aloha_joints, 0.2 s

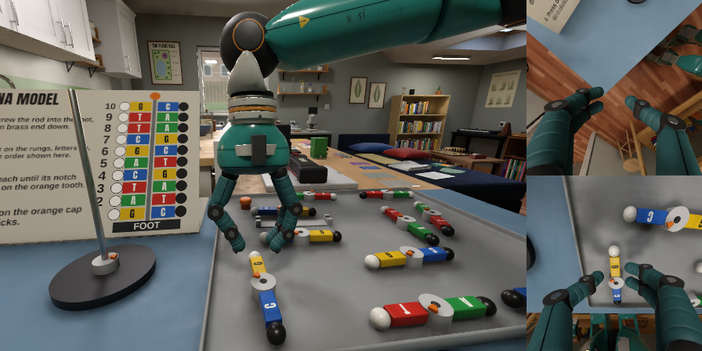R joints 99 58 -84 104 -81 79 -11, 443 -139 60, -13 3 -99, -22 -98 0, 29, tips 0 -23 146, 12 23 147, -12 23 147. L joints 108 85 -66 97 -72 106 -115, 464 333 291, 0 0 -100, -91 -42 0, 30, tips 0 24 145, 12 -23 147, -12 -23 147. Torso joints 448. Base. Head -24 15. Camera 191 -38 218, 88 -39 -26, -40 -91 0
[1.893, 1.480, -1.156, 1.687, -1.254, 1.850, -2.010, 0.23, 0.000, 0.024, 0.145, 0.012, -0.023, 0.147, -0.012, -0.023, 0.147, 1.727, 1.012, -1.469, 1.819, -1.410, 1.372, -0.201, 0.23, 0.000, -0.023, 0.146, 0.012, 0.023, 0.147, -0.012, 0.023, 0.147, 0.448, 0.000, 0.000, 0.000, -0.416, 0.262]

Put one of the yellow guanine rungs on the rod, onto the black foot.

[1.893, 1.480, -1.156, 1.687, -1.253, 1.850, -2.010, 0.24, 0.000, 0.024, 0.145, 0.012, -0.023, 0.147, -0.012, -0.023, 0.147, 1.700, 1.002, -1.481, 1.820, -1.438, 1.348, -0.195, 0.18, 0.000, -0.021, 0.146, 0.012, 0.021, 0.147, -0.012, 0.021, 0.147, 0.448, 0.000, 0.000, 0.000, -0.415, 0.262]
